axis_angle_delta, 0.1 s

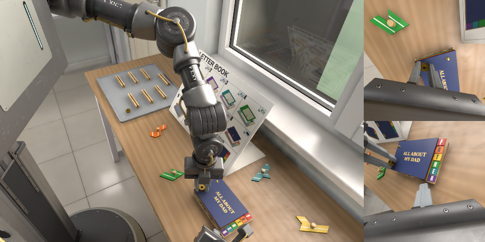R 542 -133 22, 6 69 -72, 83 -43 -35, 0. L 510 6 46, 0 -1 -100, 100 -1 0, 19. Base. Camera 454 -448 730, -1 75 -67, 100 1 0

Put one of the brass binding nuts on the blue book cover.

right position: 0.0 0.0 0.0
left position: 0.0 0.0 -0.2; rotation: 0.02 0.00 -1.00 27.0; gripper: 0.9
base: 0.0 0.0 0.0
